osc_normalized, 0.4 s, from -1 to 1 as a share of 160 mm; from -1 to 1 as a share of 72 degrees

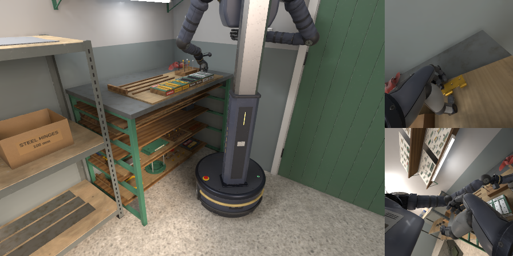R 235 -7 1221, -75 66 9, 66 75 -1, 45, tips 15 17 124, 21 77 125, 4 77 125, -12 78 122, -27 80 109. L 549 153 868, -4 -8 -100, -87 49 0, 25, tips 16 -19 106, 17 -74 107, 6 -43 74, -10 -40 66, -21 -39 60. Base. Camera -1298 386 1314, 88 -6 -46, -7 -100 1

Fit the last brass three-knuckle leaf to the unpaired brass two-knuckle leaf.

[0.000, 0.000, 0.000, 0.000, 0.000, 0.000, 0.06, 0.000, 0.000, 0.000, 0.000, 0.000, 0.000, 0.000, 0.000, 0.000, 0.000, 0.000, 0.000, 0.000, 0.000, 0.000, 0.000, 0.000, 0.000, 0.000, 0.000, 0.000, 0.62, 0.006, -0.025, -0.001, 0.006, 0.040, -0.001, 0.000, 0.000, 0.000, 0.000, 0.000, 0.000, 0.000, 0.000, 0.000, 0.000, 0.000, 0.000]
